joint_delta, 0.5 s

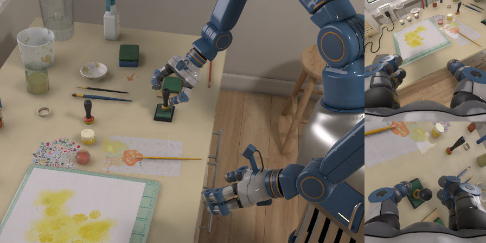R joints 89 36 22 118 -70 -26 63, 312 -548 90, 71 -11 -69, 19 -92 35, 45, tips 0 -36 116, 15 31 117, -15 33 118. L joints -8 44 -1 116 113 32 -86, 517 -55 214, 43 -75 -50, -90 -41 -14, 76, tips 0 50 116, 15 -48 117, -15 -49 117. Torso joints 180. Camera 1175 610 1142, -49 -61 -63, -80 60 5

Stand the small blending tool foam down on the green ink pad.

R505487505506488501515502t500499500i500502500m500501500 L500500500500500500500501i500500500m500500500
